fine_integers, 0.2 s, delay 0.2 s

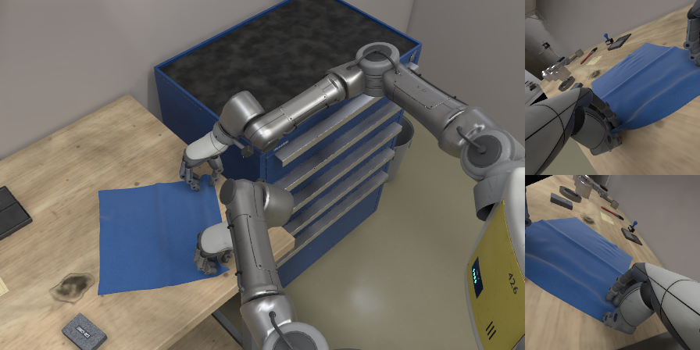R 690 -390 917, -1 4 -100, 98 21 0, 21, tips 15 31 134, 25 67 136, 6 69 135, -11 68 131. L 633 -172 916, 1 -3 -100, -98 -22 0, 12, tips 16 -37 134, 25 -64 135, 6 -66 135, -11 -65 131. Camera 518 481 1964, 2 -65 -76, -100 -4 1
69030,-39046,91667,-19516,-24263,-399,2065,1540,3130,13407,2485,6742,13552,633,6888,13509,-1115,6809,13124,63339,-17151,91616,24351,-19552,475,1233,1624,-3660,13432,2479,-6410,13524,579,-6616,13499,-1131,-6488,13104

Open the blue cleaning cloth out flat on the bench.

68508,-39091,91621,-19511,-24254,-399,3408,1391,2332,13403,2485,7546,13552,634,7623,13507,-1117,7615,13124,62771,-17238,91592,24335,-19537,423,2599,1480,-2874,13399,2478,-7225,13511,663,-7348,13472,-1132,-7309,13103
